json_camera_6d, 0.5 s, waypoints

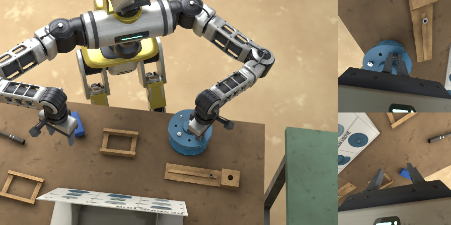R -341 76 1711, -6 53 85, -87 -44 22, 65. L 105 78 1818, -6 53 85, -61 65 -45, 12. Base. Camera 2466, 6 -53 -84
{"right": {"position": [-0.341, 0.076, 1.711], "rotation": [-0.488, 0.724, -0.487, -0.871, -0.441, 0.216], "gripper": 0.065}, "left": {"position": [0.105, 0.078, 1.818], "rotation": [0.789, 0.544, -0.287, -0.612, 0.652, -0.448], "gripper": 0.012}, "base": [0.000, 0.000, 0.000]}

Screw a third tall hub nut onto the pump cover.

{"right": {"position": [-0.341, 0.076, 1.712], "rotation": [-0.488, 0.724, -0.487, -0.871, -0.441, 0.216], "gripper": 0.065}, "left": {"position": [0.105, 0.078, 1.818], "rotation": [-0.016, 0.847, -0.531, -0.998, -0.042, -0.037], "gripper": 0.000}, "base": [0.001, 0.000, 0.000]}
